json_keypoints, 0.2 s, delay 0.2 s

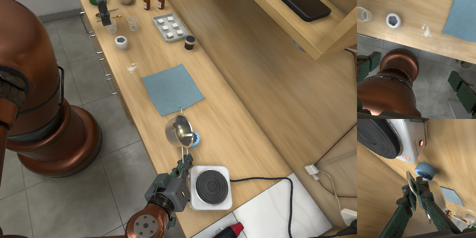R 570 -640 851, 71 45 -55, -70 33 -63, 3. L 501 -101 1030, 0 0 -100, 0 -100 0, 138. Camera 427 -725 1438, 28 35 -89, 89 -45 10
{"right": {"points": [485.3, -694.2, 916.3, 578.1, -643.9, 858.1, 561.9, -636.3, 843.5]}, "left": {"points": [500.9, -100.8, 1150.1, 500.7, -179.7, 1030.0, 500.8, -21.7, 1030.2]}}

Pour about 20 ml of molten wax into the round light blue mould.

{"right": {"points": [475.7, -690.2, 910.8, 572.2, -641.3, 857.9, 559.3, -635.0, 843.9]}, "left": {"points": [500.7, -100.6, 1150.2, 500.6, -179.5, 1030.1, 500.8, -21.5, 1030.2]}}
